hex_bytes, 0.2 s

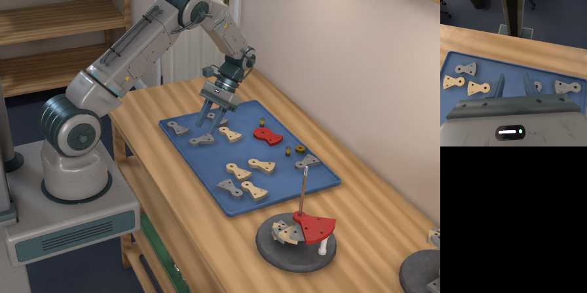R -10 916 1462, -41 82 -40, -69 1 72, 40. Base. Camera 1024, 2 56 83, 100 -3 0

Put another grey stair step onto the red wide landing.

76D9A082C6FF807962A40800800800
